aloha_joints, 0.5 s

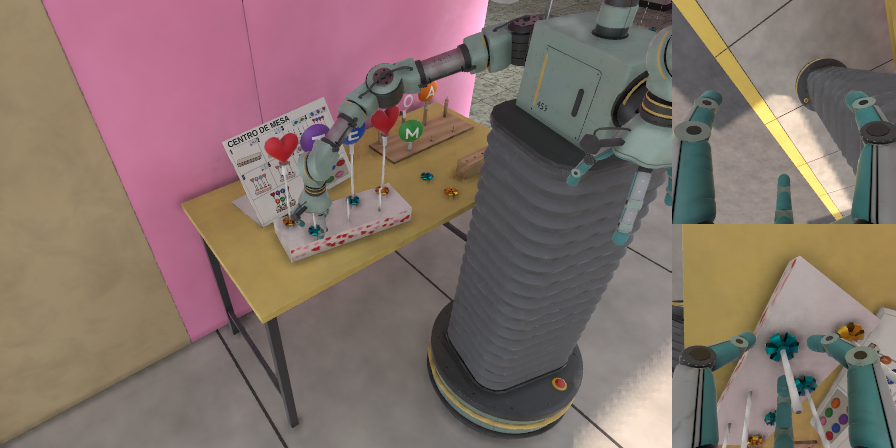R joints 77 19 -119 46 115 -72 135, 621 -272 91, 2 -17 -99, 9 -98 17, 64, tips 0 -44 148, 33 19 147, -33 19 147. L joints 151 72 -114 131 -102 132 -63, 278 341 523, 0 1 -100, 26 -97 0, 142, tips 0 82 146, 71 -41 147, -71 -41 147. Torso joints 495. Base. Camera 871 717 988, -23 -71 -66, -94 34 -4
[2.639, 1.259, -1.990, 2.293, -1.784, 2.298, -1.104, 1.00, 0.000, 0.082, 0.146, 0.071, -0.041, 0.147, -0.071, -0.041, 0.147, 1.349, 0.330, -2.085, 0.796, 2.008, -1.252, 2.363, 0.45, 0.000, -0.044, 0.148, 0.033, 0.019, 0.147, -0.033, 0.019, 0.147, 0.495, 0.000, 0.000, 0.000]

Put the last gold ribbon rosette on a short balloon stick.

[2.639, 1.259, -1.990, 2.293, -1.783, 2.299, -1.103, 1.00, 0.000, 0.082, 0.147, 0.071, -0.041, 0.147, -0.071, -0.041, 0.147, 1.568, 0.464, -2.091, 1.194, 2.021, -1.380, 2.500, 0.43, 0.000, -0.039, 0.147, 0.033, 0.019, 0.147, -0.033, 0.019, 0.147, 0.495, 0.000, 0.000, 0.000]
